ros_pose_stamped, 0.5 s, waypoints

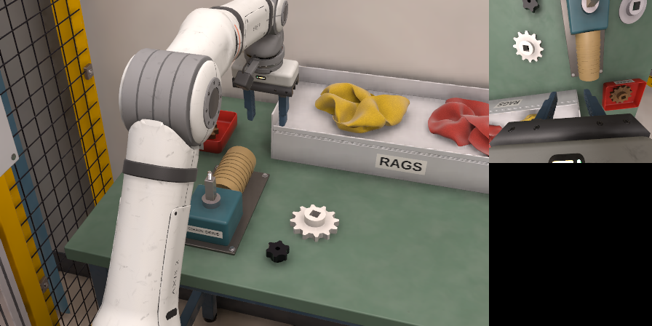R 675 95 1022, 16 3 -99, -11 99 1, 52. Camera -199 -291 1612, 72 36 -59, 44 -90 -2
pose: {position: {x: 0.6748, y: 0.0955, z: 1.0219}, orientation: {x: -0.053, y: 0.995, z: 0.009, w: 0.079}}
gripper: {position: 0.0518}

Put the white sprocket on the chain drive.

pose: {position: {x: 0.6210, y: -0.0109, z: 0.9962}, orientation: {x: 0.024, y: 1.000, z: 0.001, w: 0.013}}
